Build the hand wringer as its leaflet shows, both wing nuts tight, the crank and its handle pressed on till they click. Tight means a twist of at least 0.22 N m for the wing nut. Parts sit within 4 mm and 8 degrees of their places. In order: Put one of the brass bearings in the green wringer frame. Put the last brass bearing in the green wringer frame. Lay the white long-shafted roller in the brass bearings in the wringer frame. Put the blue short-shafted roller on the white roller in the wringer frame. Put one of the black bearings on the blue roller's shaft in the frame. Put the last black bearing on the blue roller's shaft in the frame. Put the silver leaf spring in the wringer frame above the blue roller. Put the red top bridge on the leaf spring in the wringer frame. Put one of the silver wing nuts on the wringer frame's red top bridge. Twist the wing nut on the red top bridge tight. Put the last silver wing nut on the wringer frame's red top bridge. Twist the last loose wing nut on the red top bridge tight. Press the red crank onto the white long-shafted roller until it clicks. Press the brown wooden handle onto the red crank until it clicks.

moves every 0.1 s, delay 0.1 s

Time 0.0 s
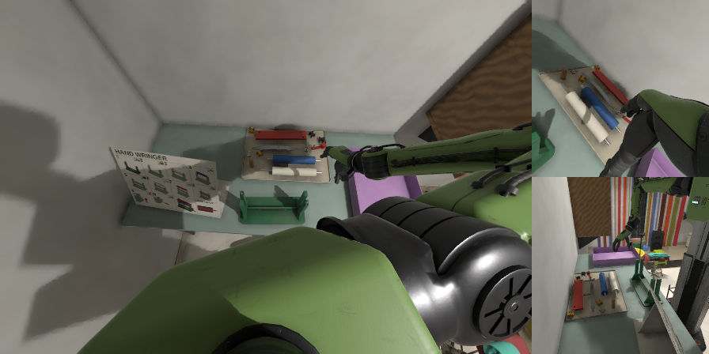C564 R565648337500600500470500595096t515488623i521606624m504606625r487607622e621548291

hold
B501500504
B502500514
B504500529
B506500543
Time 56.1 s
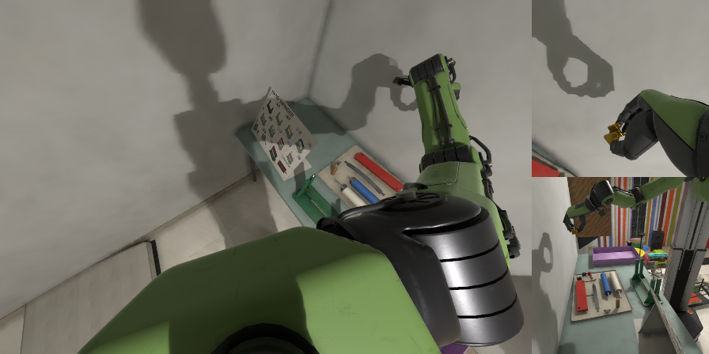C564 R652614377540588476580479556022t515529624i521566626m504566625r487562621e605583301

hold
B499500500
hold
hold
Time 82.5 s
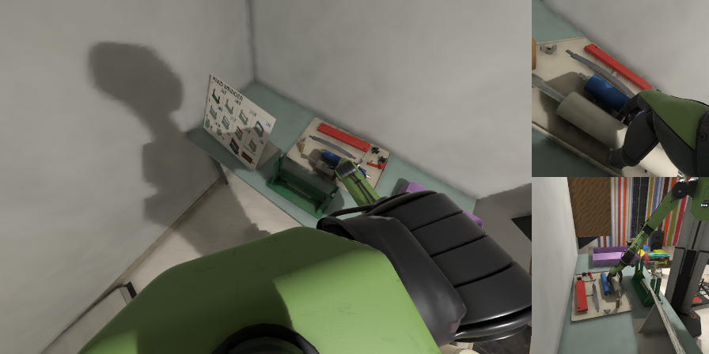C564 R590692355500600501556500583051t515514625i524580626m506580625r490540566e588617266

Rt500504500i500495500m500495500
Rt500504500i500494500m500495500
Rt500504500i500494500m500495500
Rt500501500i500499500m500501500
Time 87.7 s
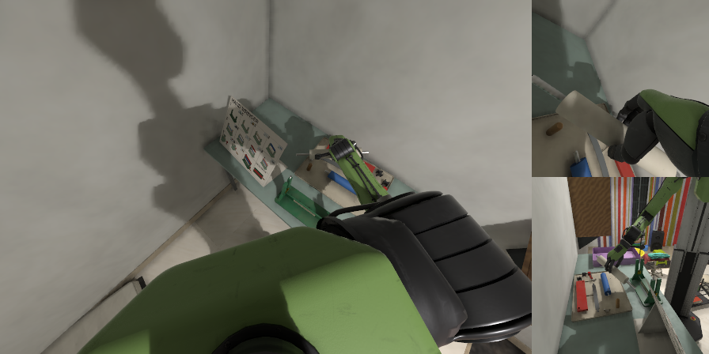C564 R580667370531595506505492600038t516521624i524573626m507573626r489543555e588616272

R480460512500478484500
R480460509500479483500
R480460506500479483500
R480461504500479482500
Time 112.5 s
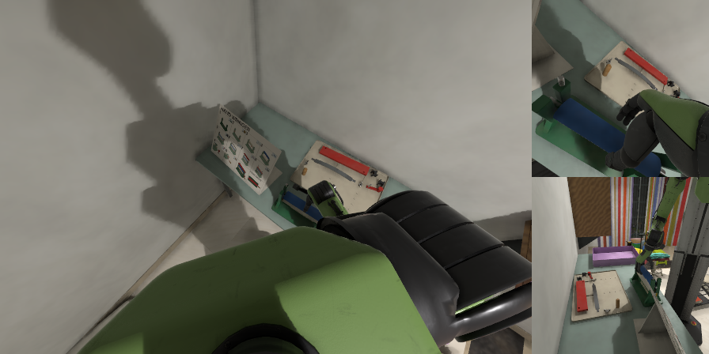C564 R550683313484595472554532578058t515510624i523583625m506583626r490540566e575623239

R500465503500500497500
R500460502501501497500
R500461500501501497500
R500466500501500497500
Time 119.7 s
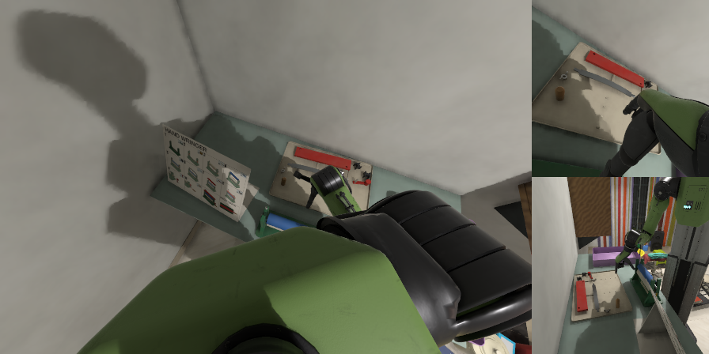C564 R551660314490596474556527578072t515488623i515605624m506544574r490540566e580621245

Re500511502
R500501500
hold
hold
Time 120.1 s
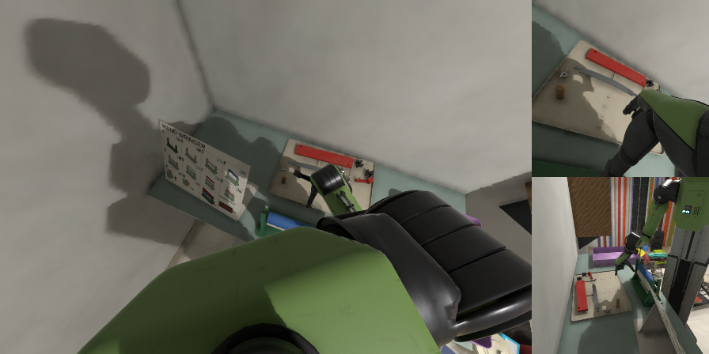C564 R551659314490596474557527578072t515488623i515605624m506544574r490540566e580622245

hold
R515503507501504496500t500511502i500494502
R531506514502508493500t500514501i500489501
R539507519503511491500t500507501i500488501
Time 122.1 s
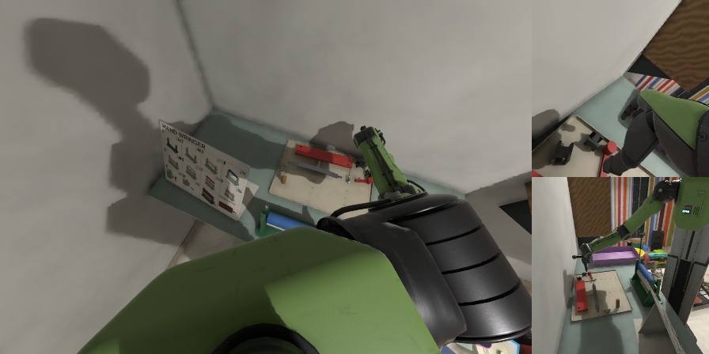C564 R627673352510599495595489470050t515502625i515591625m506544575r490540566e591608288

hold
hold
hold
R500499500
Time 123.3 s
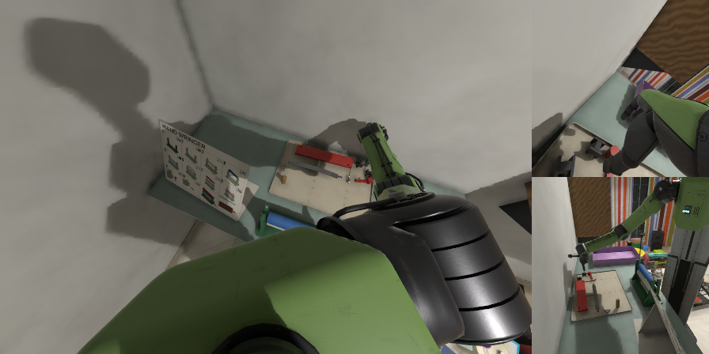C564 R629673353509599495592490463050t515503625i515590625m506544575r490540566e589607294

R501521503503500503500t500511500i500493500
R501519503502499503500t500503500i500495500
R501517502502499503500t500502500
R501514502502500502500t500502500
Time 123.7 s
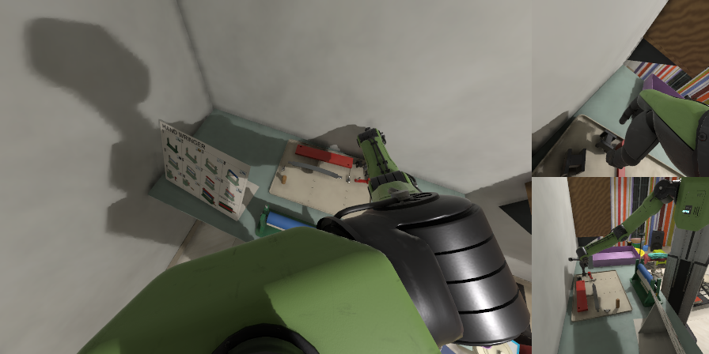C564 R629682354504600498593496463033t515513625i515579625m506544575r490540566e586607298

R501512501502500502500t500503500
R500510501501499502500t500505500i500494500m500500499r500500499
R500508501501499501500t500501500i499500500r500499500
R500505500501500501500r500499500
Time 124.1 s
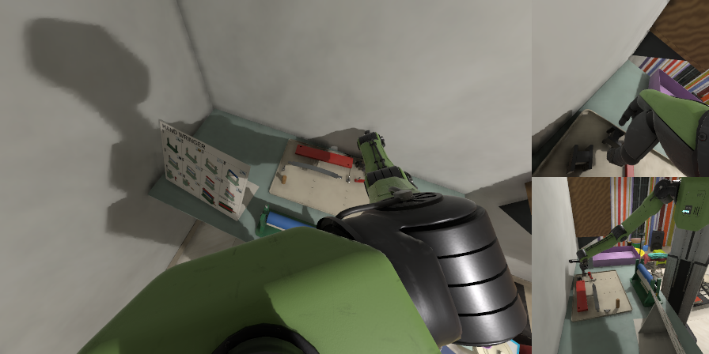C564 R630687355500600500593500464027t515517625i515574625m506544574r490540566e583606301

R500502500i500503500r500500501
Rm500500501r500501500
hold
hold
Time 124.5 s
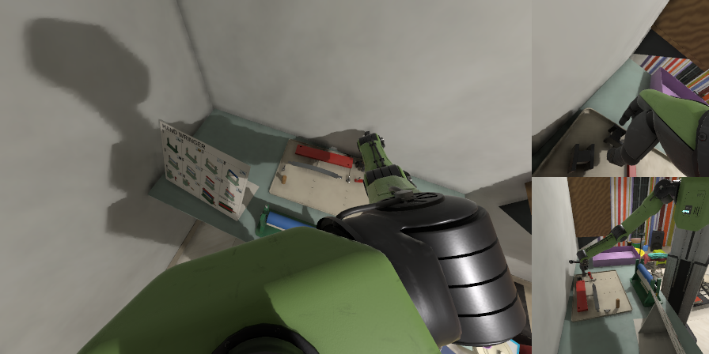C564 R630688355500600501593500464030t515516625i515577625m506544574r490540566e583606302

R500500500t500506500i500495500
hold
Rt500506500i500495500
Rt500505500i500496500
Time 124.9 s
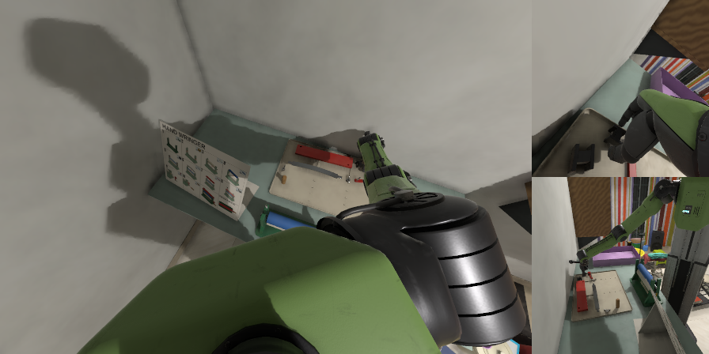C564 R630689355500600501593501464023t515521625i515573625m506544575r490541566e583606302

Rt500505500i500496500
Rt500505500i500496500
Rt500505500i500495500
Rt500505500i500495500
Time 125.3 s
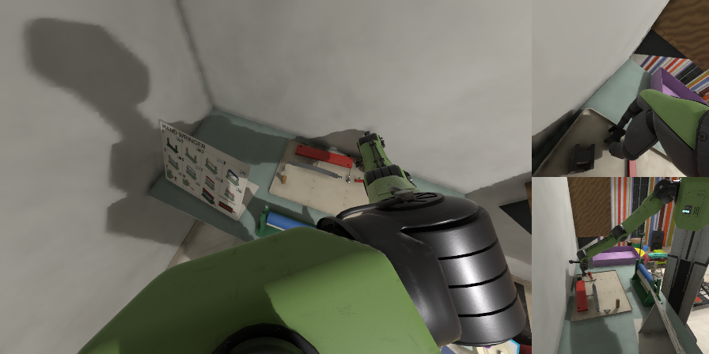C564 R630688355500600501593501464015t515527625i515568625m506544575r490541566e583606302

Rt500505500i500495500
Rt500504499i500497499m500500499
Rt501509497i501492497m500500497r500500498
Rt501514496i502487496r500500497
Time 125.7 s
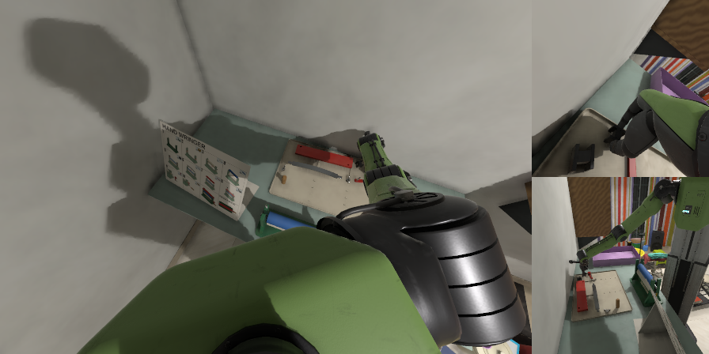C564 R630688355500600501593501464011t515529625i515567626m506544574r490541566e583606302

Rt501514495i502486496m500500497r500500497
Rt501514496m500500497r500500497
Rm500500497r500500497
Rm500500497r500500497
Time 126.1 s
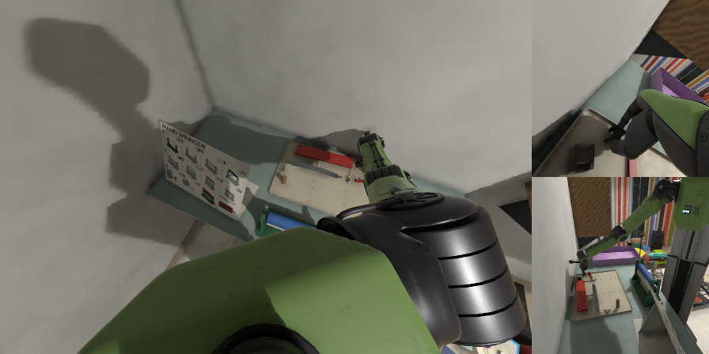C564 R630688355500600501593501464010t515530624i516566625m506544570r490541562e583606302

Rm500500497r500500497
R500495500500500499500
R499486501499500498500m500500497r500501497
R500479501498499496500
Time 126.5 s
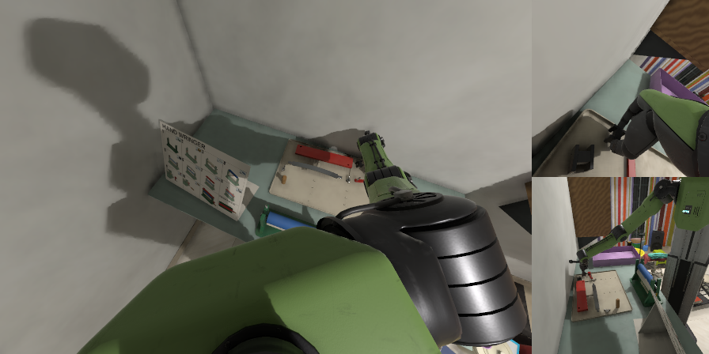C564 R630687355501600500593499464010t515530624i515566625m507544567r490541559e583606301

R502476500498497495500m500500497
R503477500500491494500m500501498r500501499
R503481500502482494500
R500486497502476494500
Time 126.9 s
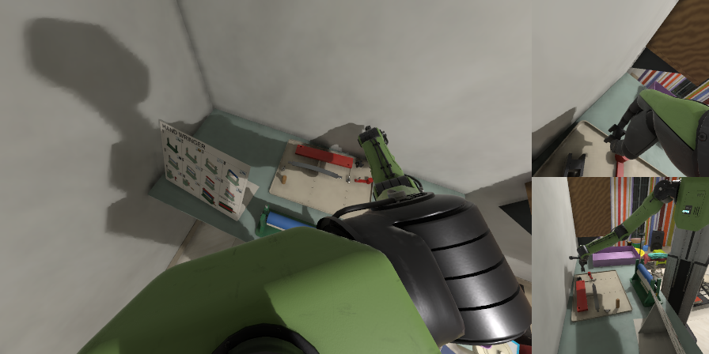C564 R631677355509600500596492474010t515530624i515566625m507545563r490542556e588607294

R496490494500474495500
R492493492498473496500
R488495491497473497500
R484496490496474497500
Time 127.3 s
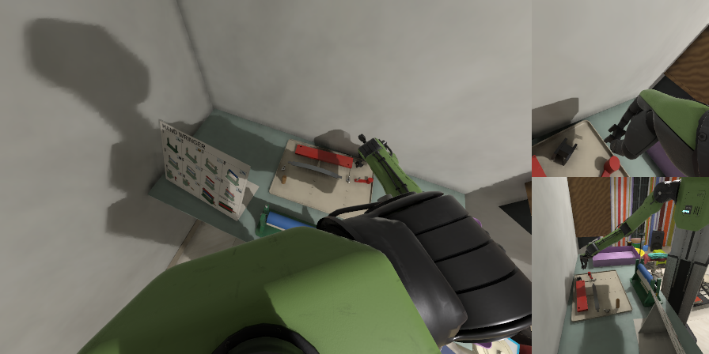C564 R629672353515599504598484514010t515530624i515566625m507545563r490542556e599606278

R482497489495474498500
R480497488495474498500
R478497487494474498500
R475497486494474498500
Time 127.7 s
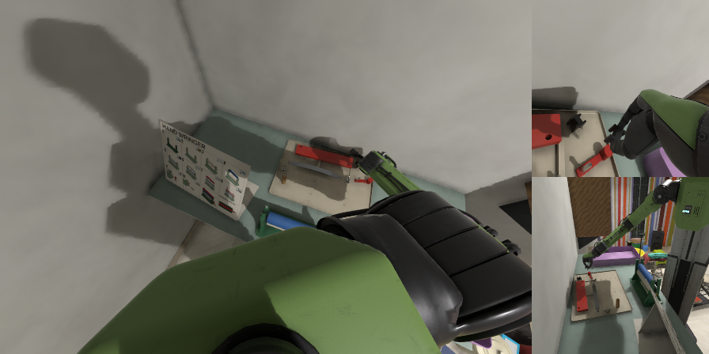C564 R621670347518598504584483552010t515530624i515566625m507545563r490542556e607600266

R472497485494475499500
R470497484494475499500
R469497482493474500500
R467497480493474500500
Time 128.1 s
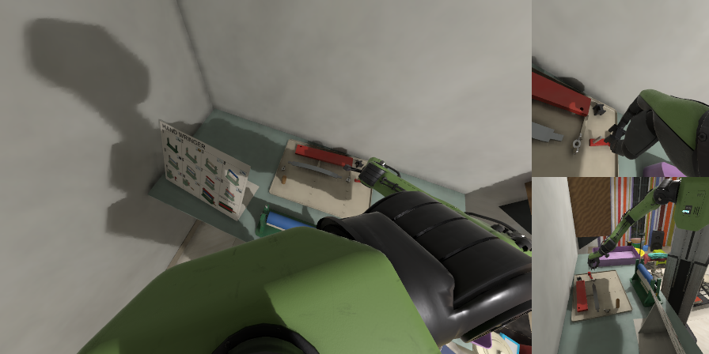C564 R609668341519598501556488582010t515530624i515566625m507545563r490542556e614592259

R465497478493474501500
R463497475493474502500
R461496472493475502500
R460496470494476503500
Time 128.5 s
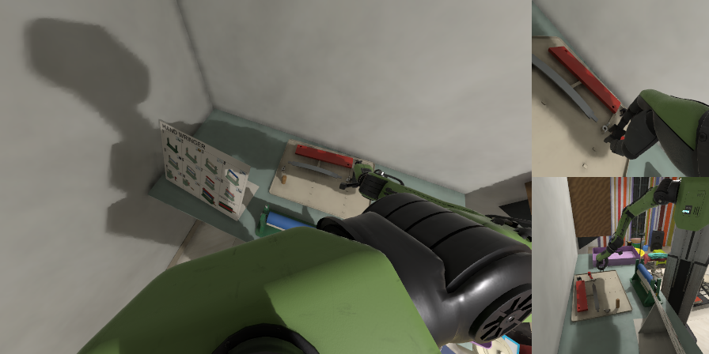C564 R593666331518598499519498598010t515530624i515566625m507545563r490542556e620583257

R460496468494476505500
R460496466494478507500
R461495465495481508500
R465496468496486508500
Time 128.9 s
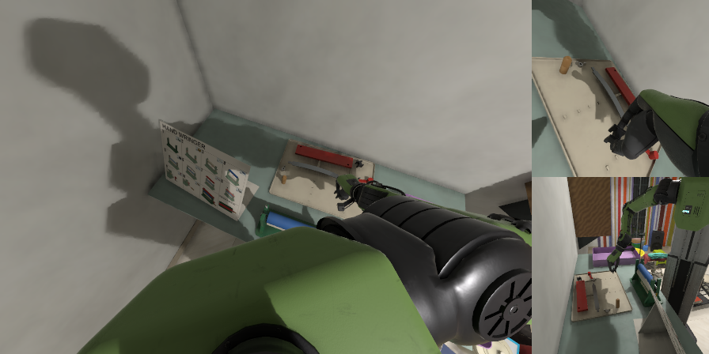C564 R575665316512599496484506599010t515530624i515566625m507545563r490542556e622576254

R470496472497490508500
R479497480498494506500
R491499491
hold
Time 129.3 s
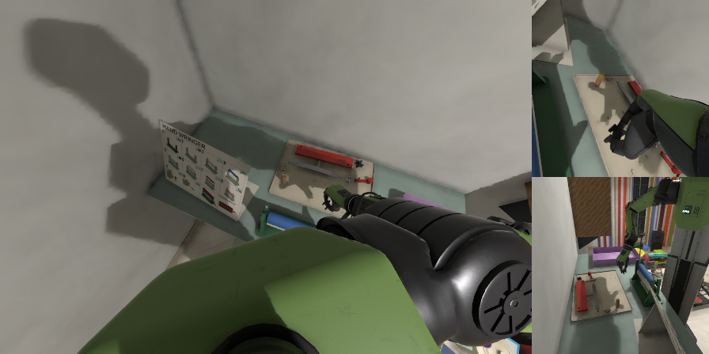C564 R564663306503600494471506595010t515530624i515566625m507545563r490542556e622576249

R500500501499500501500
hold
R500500500
hold
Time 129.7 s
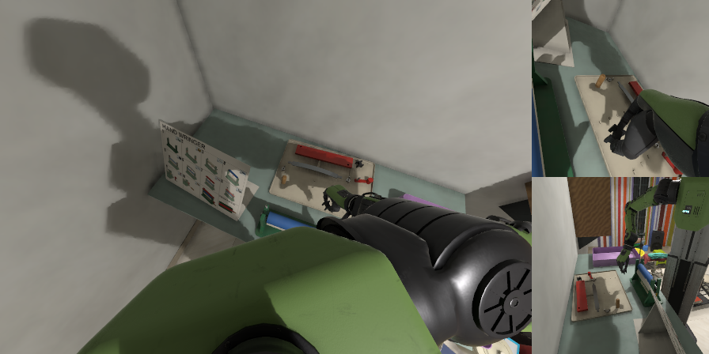C564 R564663306502600494470507595010t515530624i515566625m507545563r490542556e622575249

hold
hold
R500501499
hold
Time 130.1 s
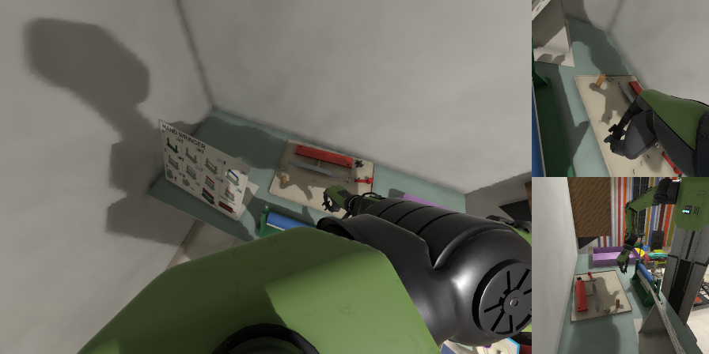C564 R564663306502600494471507595010t515530624i515566625m507545563r490542556e623575249

hold
hold
R500498500
R500493500e500494500
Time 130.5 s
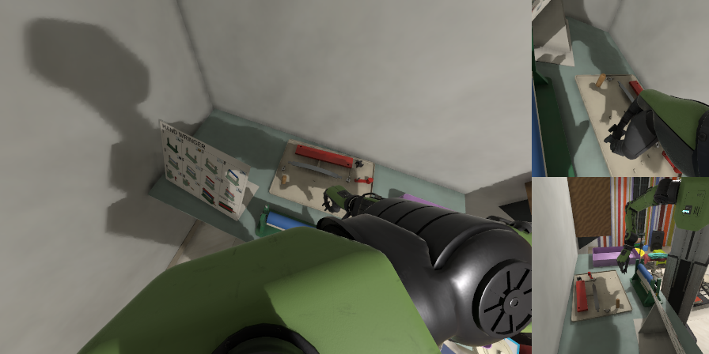C564 R564663305502600493471507595010t515530624i515566625m507545563r490542556e622575249

R499485500e499487497
R499478500e500480501
R500474500e503473508
R501474500e503472508
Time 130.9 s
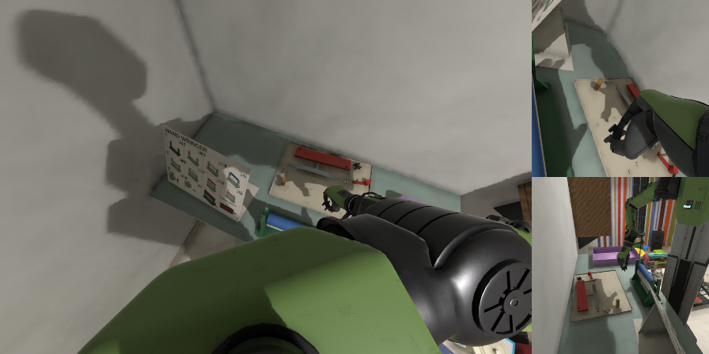C564 R563662306502600493471507595010t515530624i515566625m507545563r490542556e623576249

R501476500e501476503
R500477499501500500500e500478500
R500478498e500479499
R500478499e500479499
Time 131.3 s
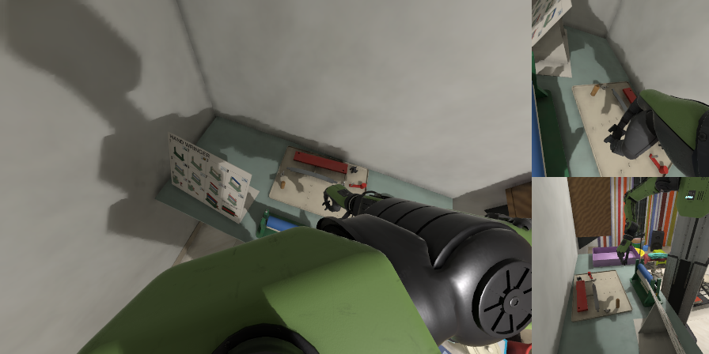C564 R563662305503600493470508595010t515530624i515566625m507545563r490542556e623575251

R501477500e500478501
R501479500e499480498
R500484499e497487490
R500492499e497494492
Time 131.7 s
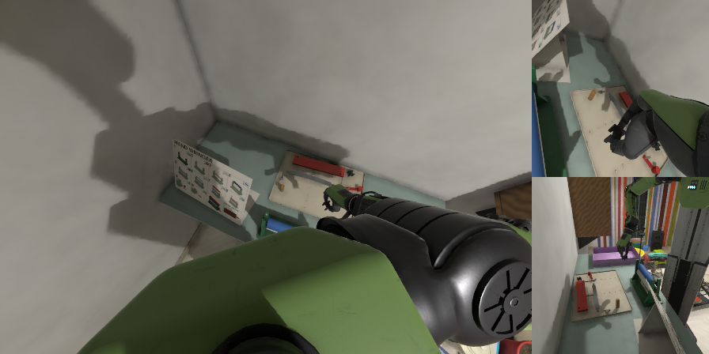C564 R564662305503600493471507595010t515530624i515566625m507545563r490542556e623575250

hold
hold
hold
hold
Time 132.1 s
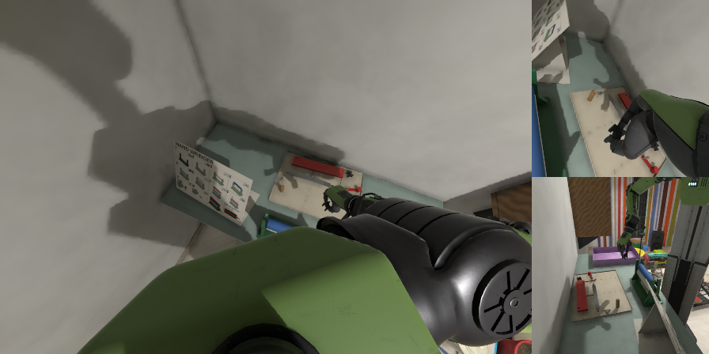C564 R564663305502600494471507595010t515530624i515566625m507545563r490542556e622575248

hold
B499500503
B497500511
B495500522
